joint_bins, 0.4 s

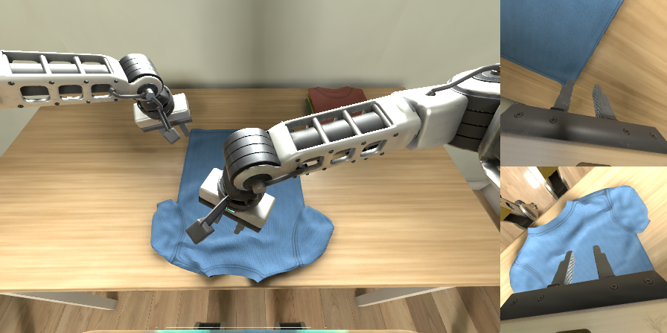R joints 75 16 -100 117 -113 73 -51, 285 42 897, 1 21 -98, 41 89 19, 34. L joints 86 38 -108 90 -108 59 -107, 531 189 887, 28 -1 -96, -23 97 -8, 34. Torso joints 461. Base. Head 0 54. Camera 113 0 1324, 58 0 -81, 0 -100 0

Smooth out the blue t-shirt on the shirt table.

127 80 128 77 139 125 85 107 121 106 130 86 139 120 80 93 128 128 128 128 128 128
